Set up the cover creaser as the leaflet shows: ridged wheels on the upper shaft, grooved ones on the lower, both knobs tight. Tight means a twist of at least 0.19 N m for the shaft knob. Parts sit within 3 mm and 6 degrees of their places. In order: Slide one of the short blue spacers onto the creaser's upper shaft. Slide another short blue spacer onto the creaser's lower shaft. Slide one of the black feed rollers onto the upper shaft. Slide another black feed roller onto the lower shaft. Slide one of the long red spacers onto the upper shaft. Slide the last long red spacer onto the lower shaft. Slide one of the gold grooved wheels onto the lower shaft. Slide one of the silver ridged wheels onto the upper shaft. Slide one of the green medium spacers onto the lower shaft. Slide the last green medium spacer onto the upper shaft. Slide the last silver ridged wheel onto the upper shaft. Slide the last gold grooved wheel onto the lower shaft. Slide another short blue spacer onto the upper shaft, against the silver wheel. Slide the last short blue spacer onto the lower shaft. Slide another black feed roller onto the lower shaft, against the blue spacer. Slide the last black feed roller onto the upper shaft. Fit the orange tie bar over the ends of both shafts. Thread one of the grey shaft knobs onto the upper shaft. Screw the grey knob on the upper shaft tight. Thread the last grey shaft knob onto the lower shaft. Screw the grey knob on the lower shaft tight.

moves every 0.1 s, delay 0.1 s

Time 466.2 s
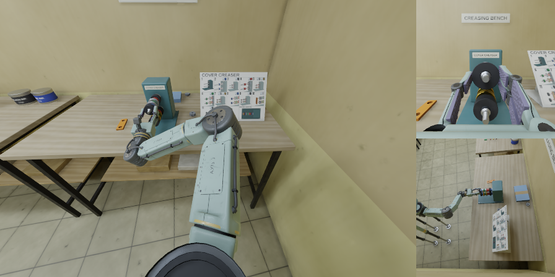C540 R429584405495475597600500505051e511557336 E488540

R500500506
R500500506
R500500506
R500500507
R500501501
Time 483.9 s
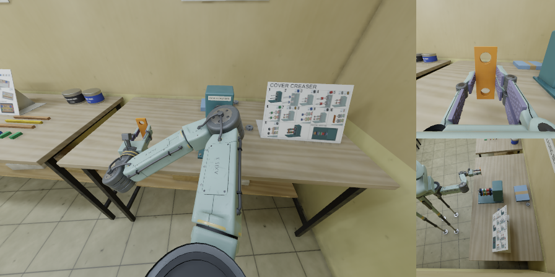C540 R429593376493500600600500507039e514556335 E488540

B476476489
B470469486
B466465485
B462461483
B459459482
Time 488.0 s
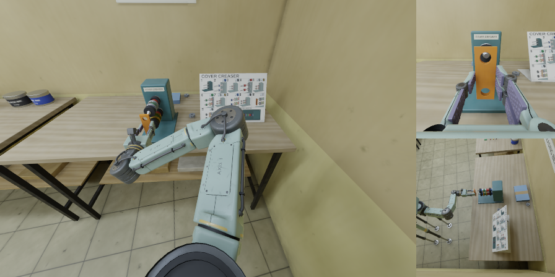C540 R430592385493500600600500507039e517556334 E488540

R501500506
R500500505
R500500506
R500500506
R500500506
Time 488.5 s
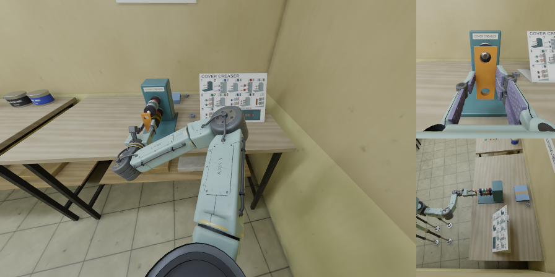C540 R430592388494500600600500506039e517557334 E488540

R500500505
R500500506
R499500506
R499500506
R499500505
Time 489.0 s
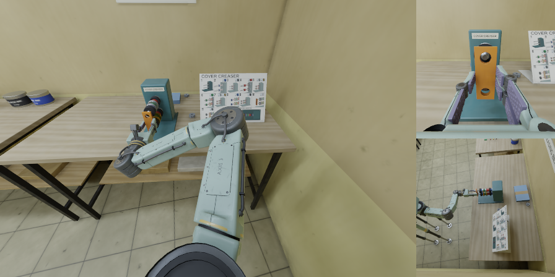C540 R430592391494500600600500506039e517557335 E488540

R499500506
R499499506
R499500505
R500500503
R500500502
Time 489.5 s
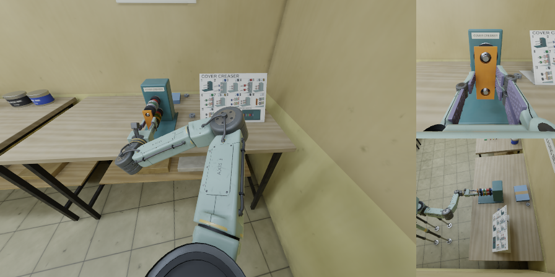C540 R430593394494500600600500506039e517558335 E488540

hold
hold
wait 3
R499501500
hold
hold
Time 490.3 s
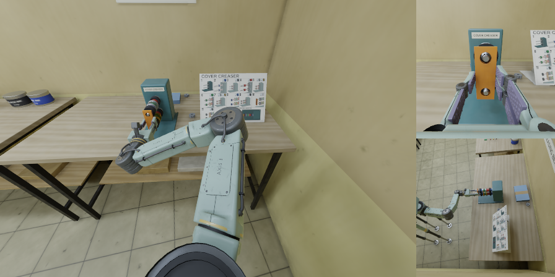C540 R429593394494500600600500506039e516558335 E488540

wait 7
R501500501
R501500503
R501500505
R501499506
R500499506
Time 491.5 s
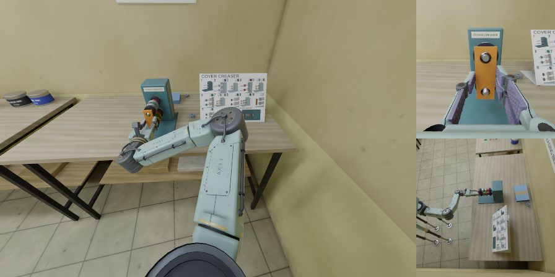C540 R430593396494500600600500506039e517558335 E488540

R500499506
R499500506
R500500506
R500500506
R500500507
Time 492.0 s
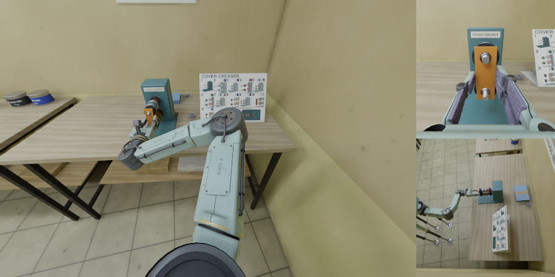C540 R429593399494500600600500506039e517558335 E488540

R500500509
R500501501
R500500501
R500500501
hold
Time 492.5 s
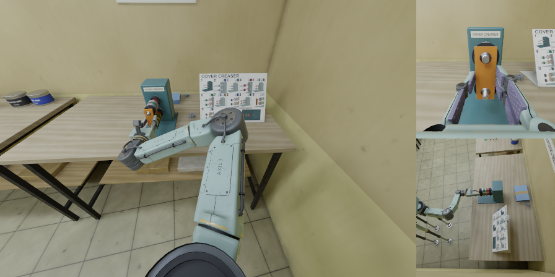C540 R429593398494500600600500506039e517558335 E488540

hold
hold
R500500500
hold
hold
hold
R500500500500500500519
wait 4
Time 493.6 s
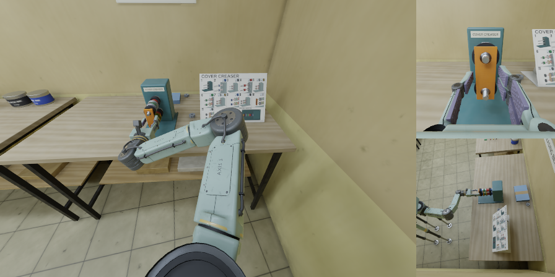C540 R429593398494500600600500506058e517558335 E488540

hold
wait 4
R500498500
R500497500
hold
hold
